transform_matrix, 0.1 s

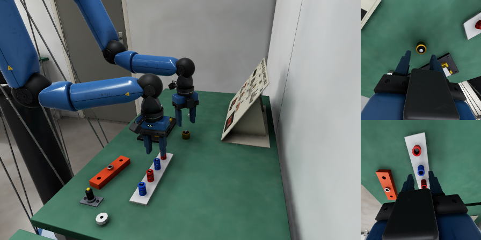R 421 -160 83, 0 0 -100, 98 -22 0, 40. L 510 54 81, 0 0 -100, -86 -51 0, 52. Base. Camera 556 -762 512, -7 88 -46, 100 7 -3
right matrix: 0.217 0.976 0.001 0.421 0.976 -0.217 0.003 -0.160 0.003 0.001 -1.000 0.083; gripper: 0.040
left matrix: 0.508 -0.861 -0.004 0.510 -0.861 -0.508 0.003 0.054 -0.005 0.002 -1.000 0.081; gripper: 0.052
base: 0.000 0.000 0.000

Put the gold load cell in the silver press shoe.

right matrix: 0.216 0.976 0.001 0.421 0.976 -0.216 0.003 -0.160 0.004 0.000 -1.000 0.083
left matrix: 0.508 -0.861 -0.004 0.510 -0.861 -0.508 0.003 0.054 -0.005 0.002 -1.000 0.078
